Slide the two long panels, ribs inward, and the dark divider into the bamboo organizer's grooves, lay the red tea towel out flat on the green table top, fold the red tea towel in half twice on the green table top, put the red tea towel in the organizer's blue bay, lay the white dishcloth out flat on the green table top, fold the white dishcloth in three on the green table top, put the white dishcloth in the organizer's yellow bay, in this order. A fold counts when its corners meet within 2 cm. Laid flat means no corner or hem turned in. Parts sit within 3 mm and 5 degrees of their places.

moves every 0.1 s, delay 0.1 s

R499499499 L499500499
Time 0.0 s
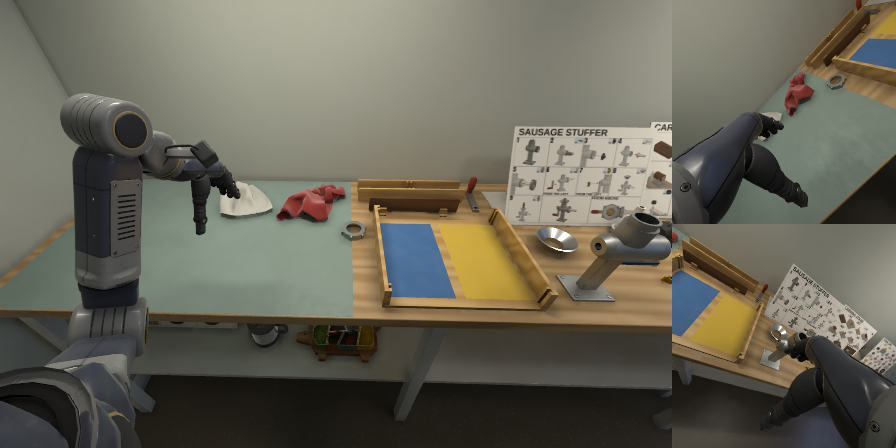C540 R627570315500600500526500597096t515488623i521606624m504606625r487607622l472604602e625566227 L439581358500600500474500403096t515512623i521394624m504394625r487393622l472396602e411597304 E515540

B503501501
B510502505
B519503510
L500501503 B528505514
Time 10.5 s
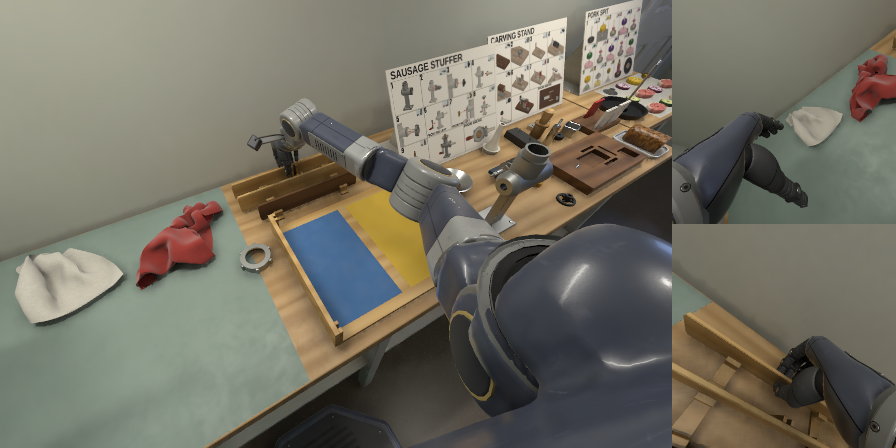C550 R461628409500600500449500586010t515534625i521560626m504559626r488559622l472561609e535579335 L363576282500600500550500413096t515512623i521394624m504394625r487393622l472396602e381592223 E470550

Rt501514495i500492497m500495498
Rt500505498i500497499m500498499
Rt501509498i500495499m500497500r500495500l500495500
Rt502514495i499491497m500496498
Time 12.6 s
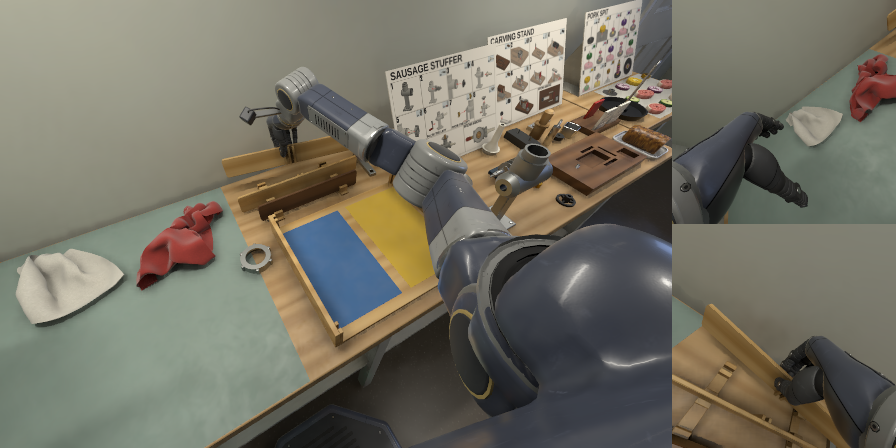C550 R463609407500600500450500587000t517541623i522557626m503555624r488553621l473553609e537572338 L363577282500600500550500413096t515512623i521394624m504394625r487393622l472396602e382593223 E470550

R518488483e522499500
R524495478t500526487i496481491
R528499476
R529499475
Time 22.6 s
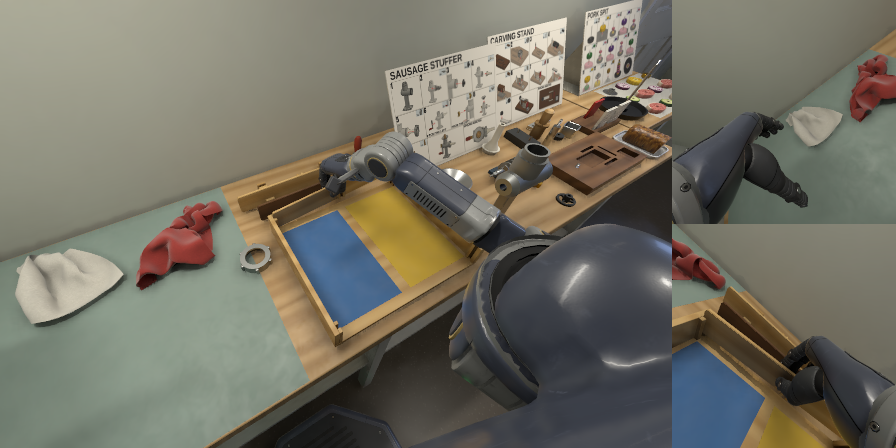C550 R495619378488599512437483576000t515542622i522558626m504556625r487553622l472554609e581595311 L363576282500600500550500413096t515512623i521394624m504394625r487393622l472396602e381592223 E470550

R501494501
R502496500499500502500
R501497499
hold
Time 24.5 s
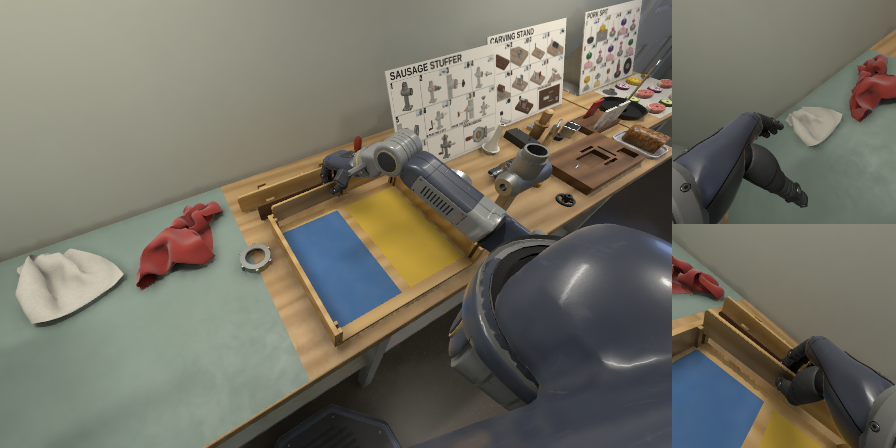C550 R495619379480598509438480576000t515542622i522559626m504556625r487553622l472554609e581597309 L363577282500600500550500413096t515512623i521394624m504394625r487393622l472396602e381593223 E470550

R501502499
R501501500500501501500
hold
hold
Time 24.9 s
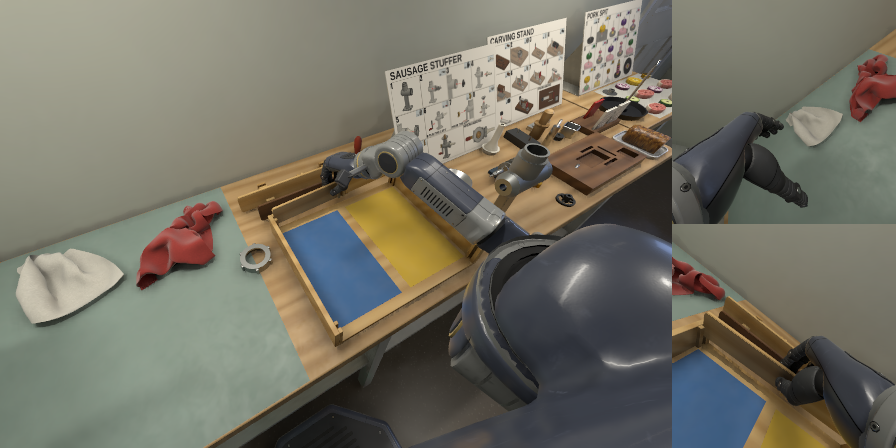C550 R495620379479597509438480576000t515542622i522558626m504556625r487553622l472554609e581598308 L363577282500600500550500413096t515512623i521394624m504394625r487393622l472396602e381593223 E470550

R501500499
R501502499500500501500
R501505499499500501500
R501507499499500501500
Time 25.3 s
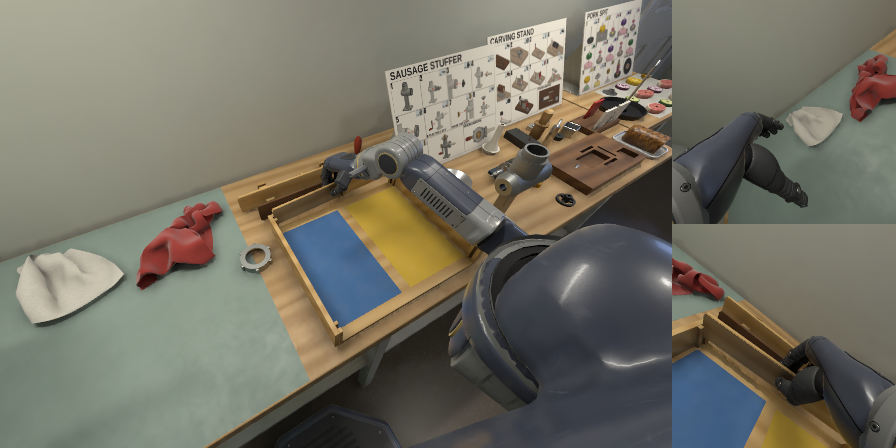C550 R495621379479597508438480576000t516542622i522558626m504556625r487553622l472554609e581598307 L363577282500600500550500413096t515512623i521394624m504394625r487393622l472396602e381593223 E470550

R501507499499500502500
R501508499
R501508499499500502500
R500507499t502525488m500492496
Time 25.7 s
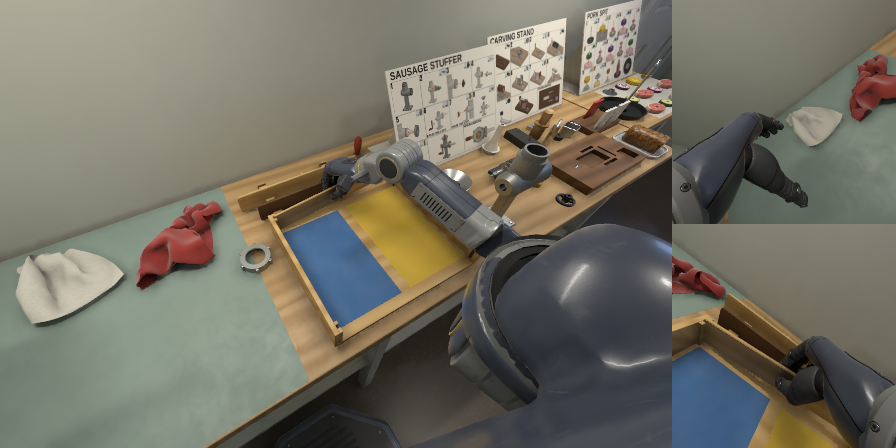C550 R495624379477597507438480576000t516543622i522558626m504556625r487553622l472554609e580600306 L363577282500600500550500413096t515512623i521394624m504394625r487393622l472396602e381593223 E470550

R500506499
R500507500499500501500
hold
hold
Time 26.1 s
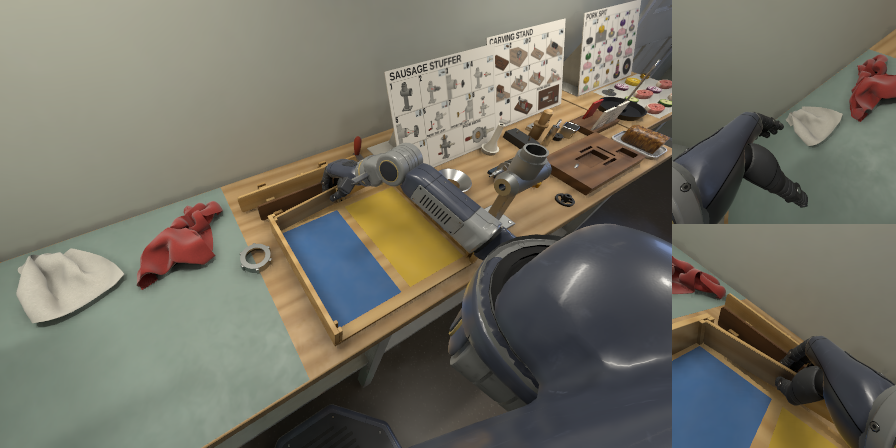C550 R495625379475597507439478576000t516543622i522559626m504556624r487553622l472554609e580601306 L362577282500600500550500413096t515512623i521394624m504394625r487393622l472396602e381593224 E470550

R500505499
R500504499
R500501499e501497503
R500498499499500501500
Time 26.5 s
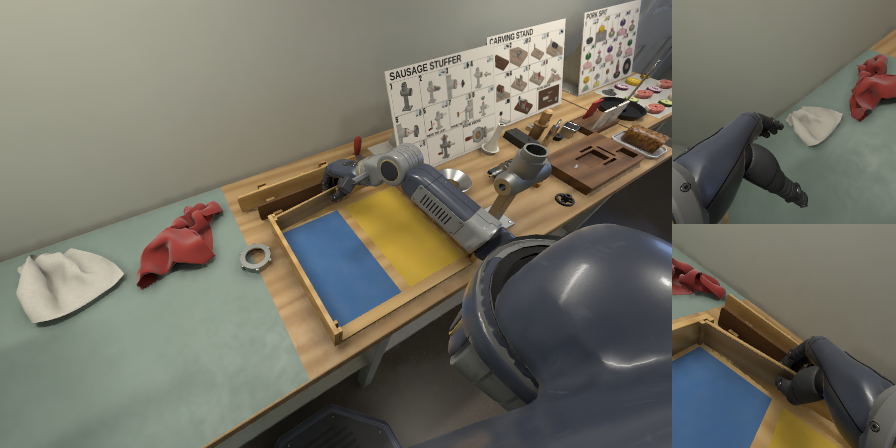C550 R495624379475597507439479576000t516543622i522558626m504556624r487553622l472554609e580600306 L362577282500600500550500413096t515512623i521394624m504394625r487393622l472396602e381593224 E470550

R500495499498500502500
R500492499498500503500
R501490499498501504500
R501491499498501504500
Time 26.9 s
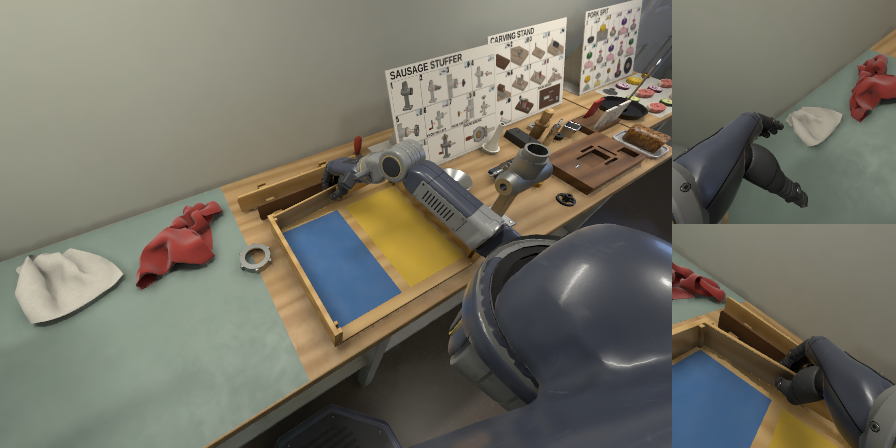C550 R495622379472596504439479577000t516542622i522558626m504556624r487553622l472554609e581600305 L363576282500600500550500413096t515512623i521394624m504394625r487393622l472396602e381592223 E470550

R501492499498500504500t501525487
R501493499498500503500
R500495500499500502500
R500496499
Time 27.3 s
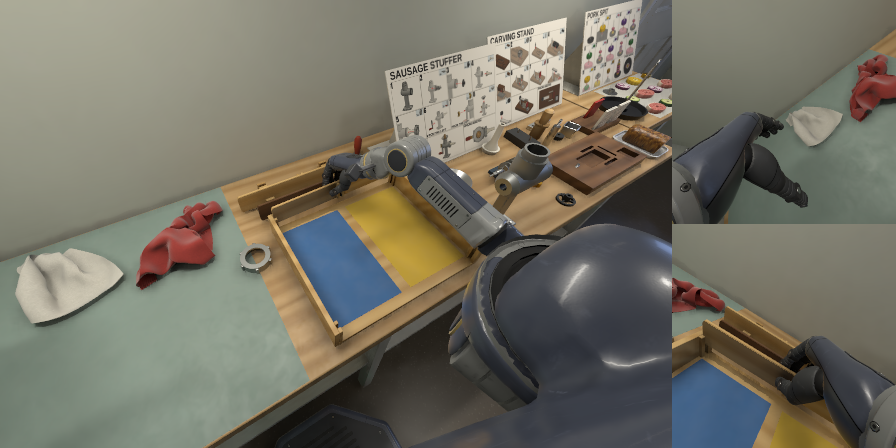C550 R495619379467594501441478577000t516543622i522558626m504556625r487553622l472554609e581600306 L362576282500600500550500413096t515512623i521394624m504394625r487393622l472396602e381592223 E470550

R500497499500500501500
hold
hold
R501500499
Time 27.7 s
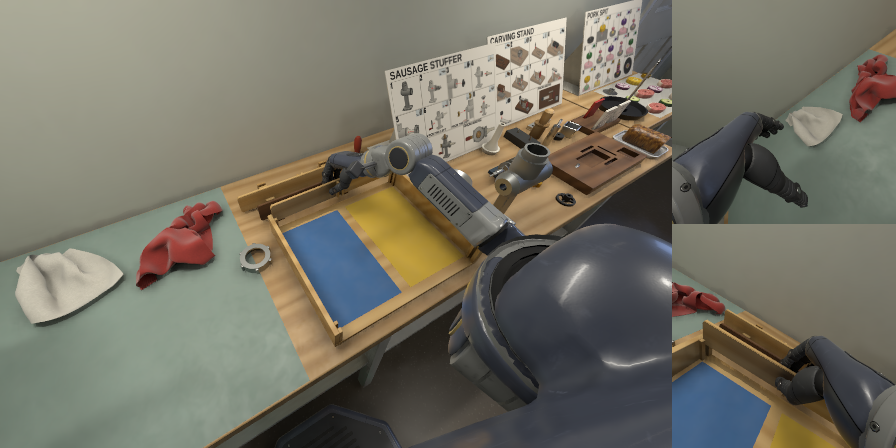C550 R495619379466594501441478577000t515543622i522558626m504556625r487553622l472554609e581600306 L363576282500600500550500413096t515512623i521394624m504394625r487393622l472396602e381592223 E470550

R501502499
R500503499500500501500
R500504499
R500506499499500501500
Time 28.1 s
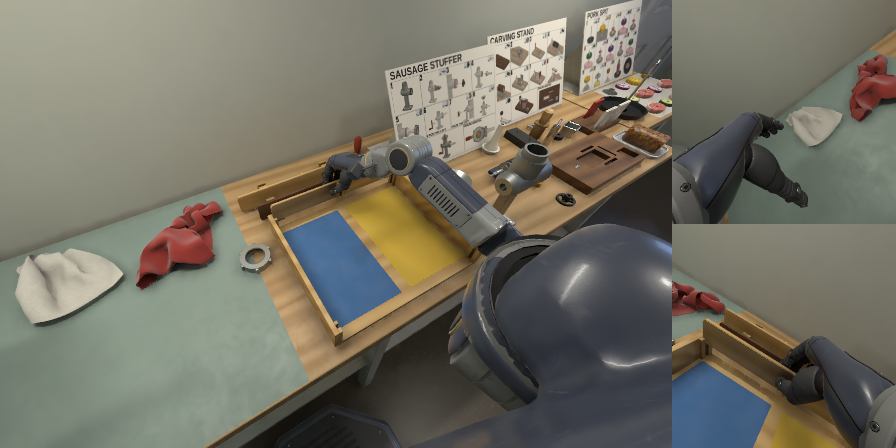C550 R495620379466594501441477577000t515543622i522558626m504556625r487553622l472554609e581601305 L362576282500600500550500413096t515512623i521394624m504394625r487393622l472396602e381592223 E470550

R500507499
R500508498
R499510498
R499511498e499502498
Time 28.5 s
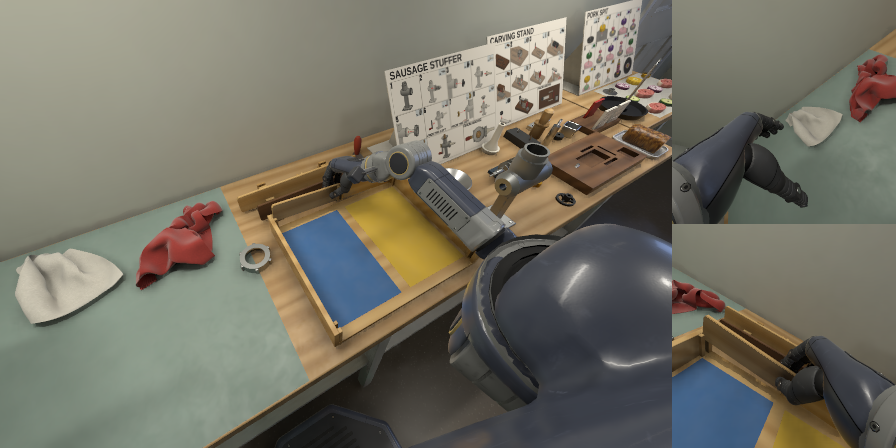C550 R495623379464593500441477578000t515543622i522558626m504556625r487553622l472554609e580602304 L362576282500600500550500413096t515512623i521394624m504394625r487393622l472396602e381592223 E470550

R500515498t500525487
R499517499
R499516499
R499518499t503524488
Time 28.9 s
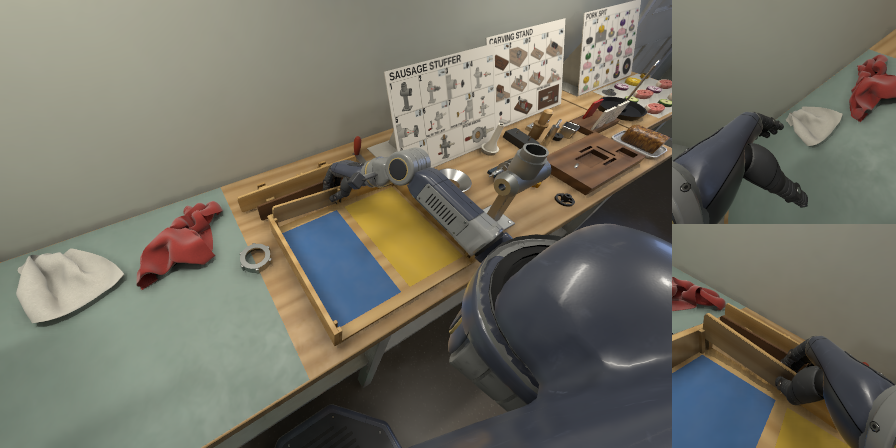C550 R495625380464593502441476577000t516543622i522559626m504556625r487554622l472554609e580604303 L362577282500600500550500413096t515512623i521394624m504394625r487393622l472396602e381593224 E470550

R499517500
hold
hold
hold
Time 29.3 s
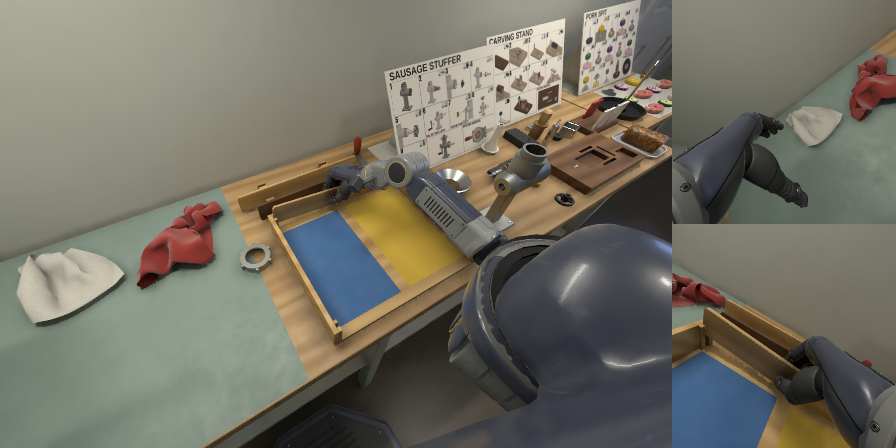C550 R495627380464593501441476577000t518543622i522559626m504556624r487553622l472554609e579604303 L362577282500600500550500413096t515512623i521394624m504394625r487393622l472396602e381593225 E470550

R499509499
R500507500
R500505500
R500502499
R500501499
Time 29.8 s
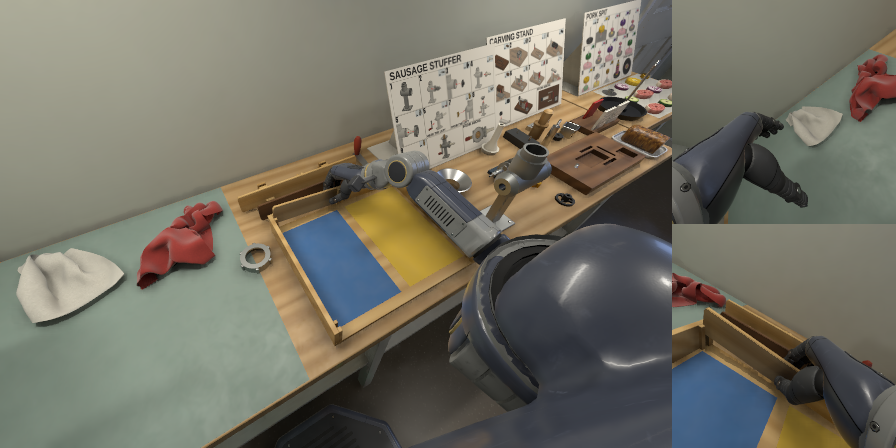C550 R495627379465594500441477577000t518543622i522559626m504556624r487553622l472554609e580604303 L362577282500600500550500413096t515512623i521394624m504394625r487393622l472396602e381593224 E470550

R500500499
hold
R500500499
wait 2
Rt501513495i499491497m500496499r501498499
Rt500499500i500499500m500499500r500499500
Rt500499500i500501500m500501500r500502500l500502500
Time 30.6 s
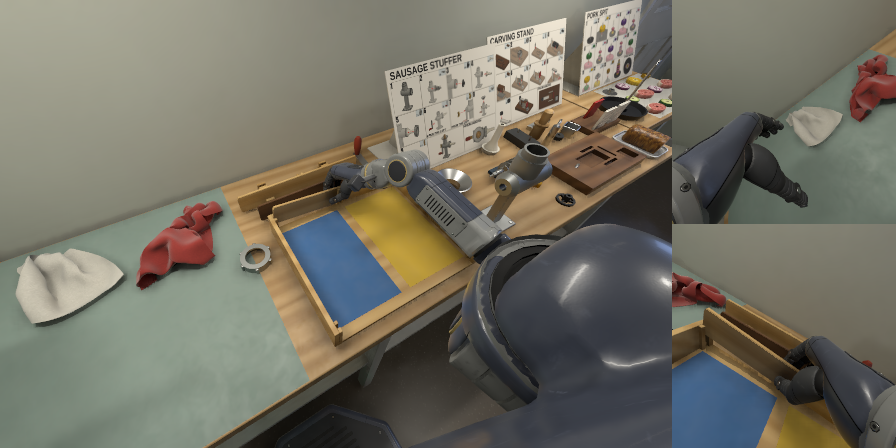C550 R495627379465594500441478577001t518542622i522559626m503556625r487554622l472554609e580604303 L362576282500600500550500413096t515512623i521394624m504394625r487393622l472396602e381592224 E470550

Rt500498500i500503500m500503500r500503500l500503500
Rt500497500i500504500m500504500r500504500l500505500
Rt499491501i500507500m500508500r500508499l500509500
Rt498489501i499505499r500508499
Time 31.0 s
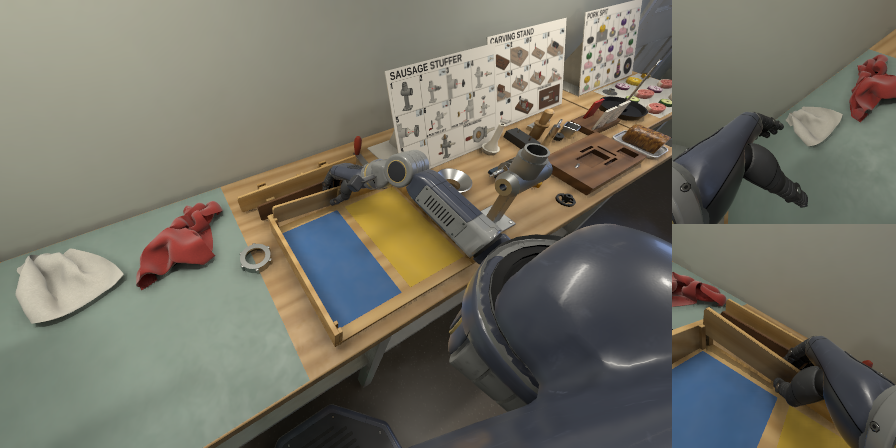C550 R495627379465594500441478578010t517537623i522564626m503561625r487559622l472559609e580604302 L362577282500600500550500413096t515512623i521394624m504394625r487393622l472396602e381592223 E470550

Rt498491501i499502499r500508500l500509500
hold
Rt499498501
Rt500495501i500503500m501504500r500504500l500505500
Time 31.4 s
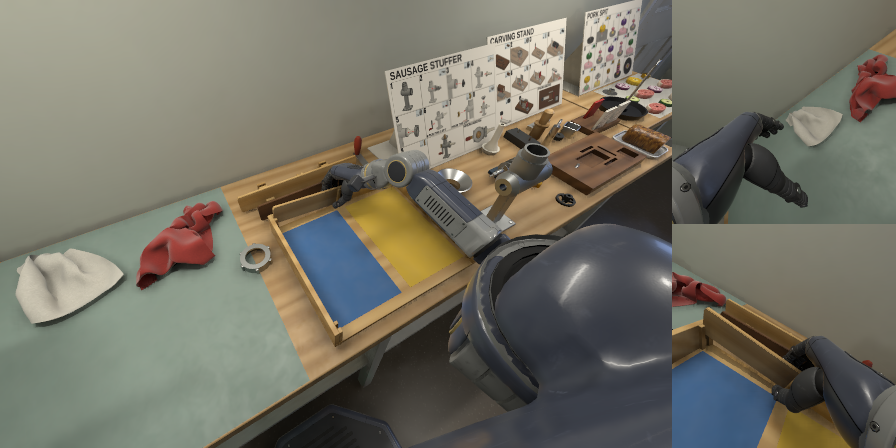C550 R495627379465594500441478578022t515529624i521566625m503566625r487566622l472568609e580604302 L363577282500600500550500413096t515512623i521394624m504394625r487393622l472396602e381592223 E470550

hold
Rt500497500
Rm500501500
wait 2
R497499498500501499500
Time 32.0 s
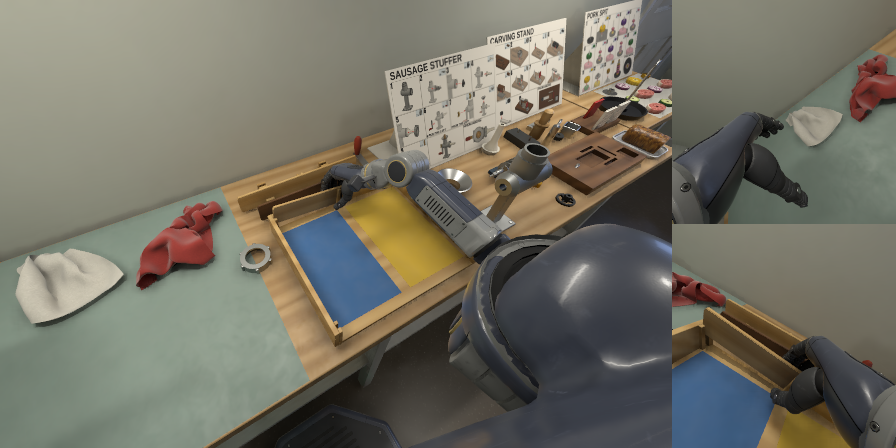C550 R495627379465594500441478578029t515525624i521569625m504569625r487570621l472572609e580604302 L362577282500600500550500413096t515512623i521394624m504394625r487393622l472396602e381593223 E470550

R493497495500501498500
R487495492501501496500
R483494490501502495500
R480492488501502495500e493493515
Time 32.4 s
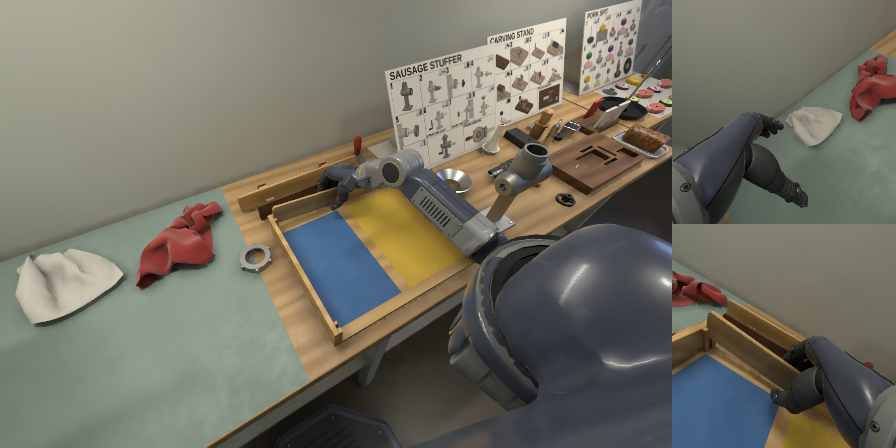C550 R491626377469595501441480578029t515525624i521569625m504569625r487570621l472572609e578603305 L362577282500600500550500413096t515512623i521394624m504394625r487393622l472396602e381593223 E470550

R479491487500502494500
R478491487500502494500
R478492487501502494500
R479492487501502494500
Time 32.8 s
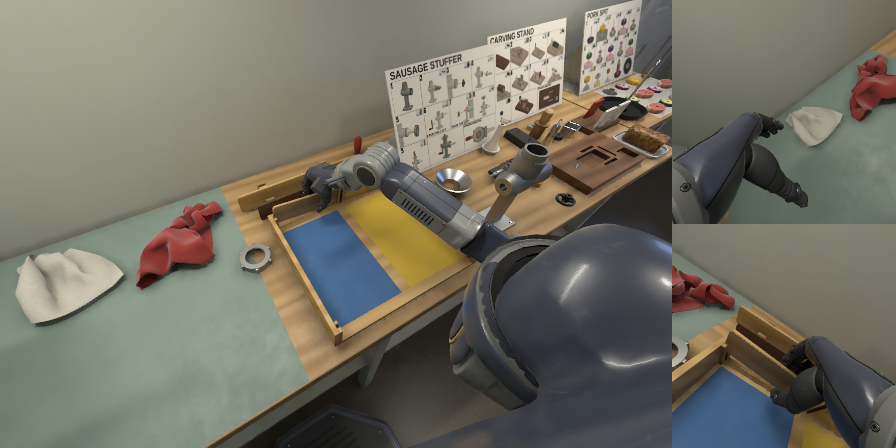C550 R482623371478597502442485580029t515525624i521569625m504569625r487570621l472572609e573600313 L363576282500600500550500413096t515512623i521394624m504394625r487393622l472396602e381592223 E470550

R479492488501502494500
R479493488500502494500e481488521
R480494488500502494500
R486495491500501496500
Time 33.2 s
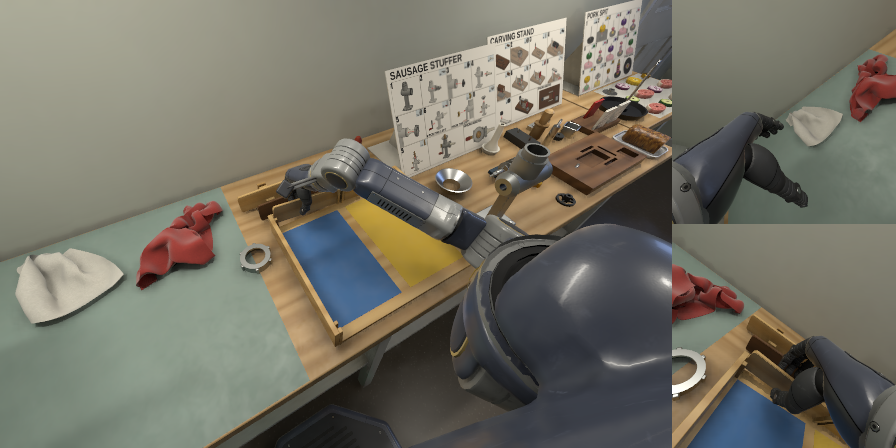C550 R472620366487599504444490582029t515525624i521569625m504569625r487570621l472572609e565595322 L363576282500600500550500413096t515512623i521394624m504394625r487393622l472396602e381592223 E470550

R492497495500501498500
R497499497
hold
hold
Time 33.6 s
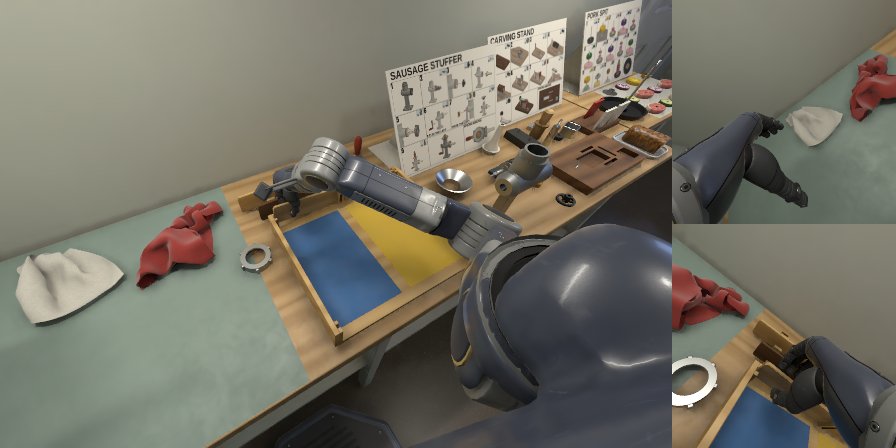C550 R469619364490599504445491583029t515525624i521569625m504569625r487570621l472572609e562594324 L363577282500600500550500413096t515512623i521394624m504394625r487393622l472396602e381592223 E470550

Rt500502500i500499500r501497500l500496500
Rt500510498i500495499m500498500
Rt500503500i500499500m500499500r500497500
Rt501510498i500495499m500497500
Rt500497501i500500501
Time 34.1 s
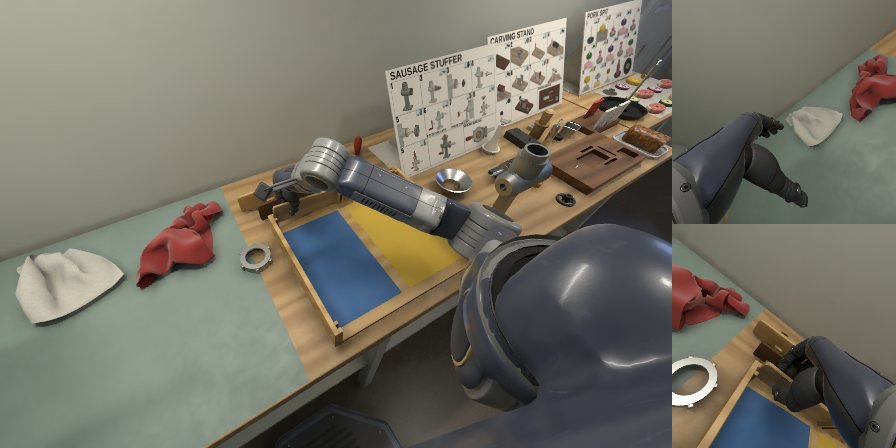C550 R469619364490599504445491583022t515530624i521567625m504568625r488567621l472568609e562594323 L363577282500600500550500413096t515512623i521394624m504394625r487393622l472396602e381592223 E470550

Rt500503500i500498500m500499500
Rt499498501m500497500r500497500l500497500
Rt500502500i500495500m500496500r500495500l500496500
Rt500503500m500496500l500495500
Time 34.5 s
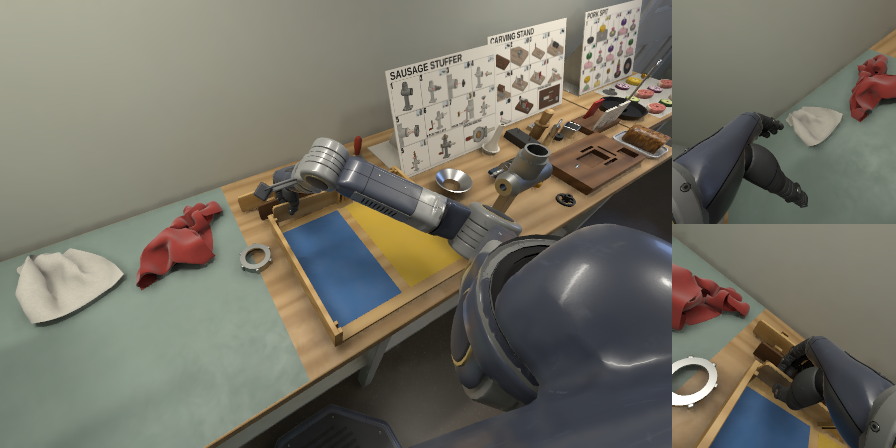C550 R469619364490599504445491583016t515532624i521562625m504564625r487563621l472565609e562594323 L363577282500600500550500413096t515512623i521394624m504394625r487393622l472396602e381592223 E470550

Ri500496500m500495500r500495500l500496500
Rt500503500i500496500m500496500r500496500l500496500
Rt500499500i500499500m499500500
Rt501510497i499494498m500498499
